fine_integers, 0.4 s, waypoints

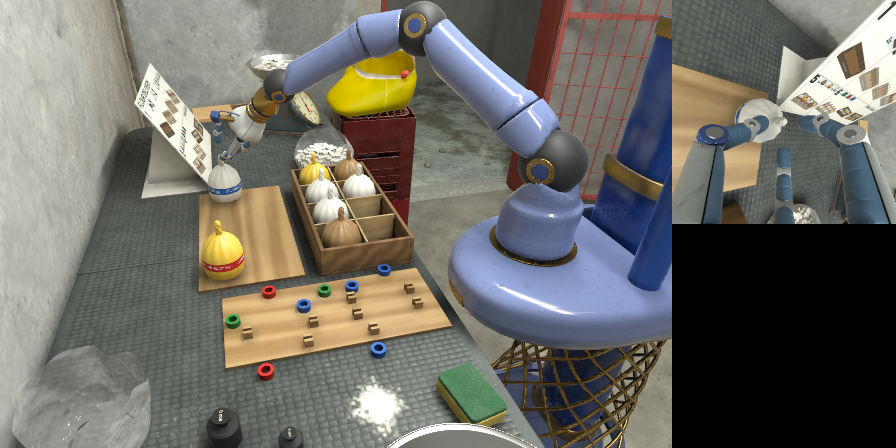R 622 -493 158, 53 -46 -71, -31 -89 35, 40, tips 0 -28 147, 24 14 147, -25 14 147. Base. Camera 591 661 632, -18 -83 -53, -98 22 -1
62217,-49260,15810,25431,-2550,8654,4039,0,-2815,14675,2429,1415,14655,-2457,1407,14702,0,0,0

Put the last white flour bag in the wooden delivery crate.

62426,-49679,15109,25366,-2538,8659,4073,0,-2827,14669,2439,1385,14661,-2468,1435,14704,5,9,0
